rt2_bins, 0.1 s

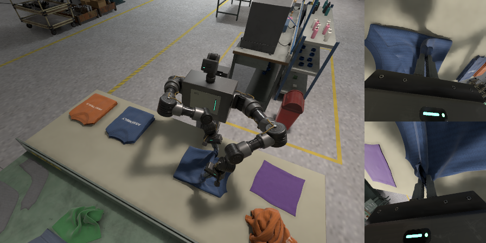R 347 178 962, 0 38 -93, 1 -93 -38, 8. L 565 181 962, -1 -42 -91, 1 -91 42, 6. Base. Camera 1149 261 2016, -64 -27 -72, -40 92 2

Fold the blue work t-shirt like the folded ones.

0 130 124 128 128 128 125 237 130 121 128 128 128 125 242 128 128 131
